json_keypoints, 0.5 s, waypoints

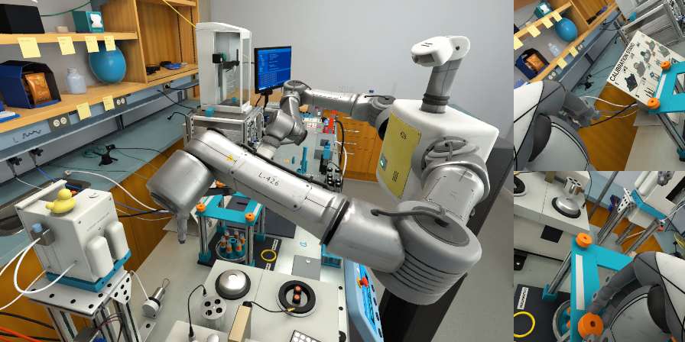R 545 9 240, -3 4 -100, 62 79 1, 17, tips 16 34 134, 26 69 135, 7 65 134, -11 47 60. L 726 335 351, 13 -23 -96, -50 83 -26, 104, tips 9 10 133, 25 -112 135, 6 -113 135, -11 -113 131. Base. Camera 528 829 731, 4 -89 -46, -100 -6 3
{"right": {"points": [548.5, 4.5, 360.1, 533.9, -5.4, 240.0, 556.6, 23.6, 240.5], "thumb": [15.8, 33.7, 133.8], "index": [26.0, 68.7, 135.3], "middle": [6.7, 65.0, 134.1], "ring": [-10.7, 47.1, 60.0]}, "left": {"points": [709.8, 362.7, 466.8, 694.9, 386.5, 334.8, 756.2, 284.1, 367.4], "thumb": [8.8, 10.0, 133.1], "index": [24.9, -112.4, 134.9], "middle": [6.5, -112.7, 135.3], "ring": [-11.4, -113.2, 131.3]}, "base": [0.0, 0.0, 0.000]}

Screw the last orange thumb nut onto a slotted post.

{"right": {"points": [546.7, 3.1, 356.7, 536.7, 0.4, 236.7, 552.6, 15.3, 237.0], "thumb": [14.8, 53.8, 126.8], "index": [24.0, 55.3, 131.4], "middle": [6.5, 58.9, 131.8]}, "left": {"points": [709.8, 362.7, 466.8, 694.9, 386.4, 334.8, 756.2, 284.0, 367.4], "thumb": [8.8, 9.9, 133.1], "index": [24.9, -112.5, 134.8], "middle": [6.4, -112.6, 135.3]}, "base": [-0.1, 0.0, 0.000]}
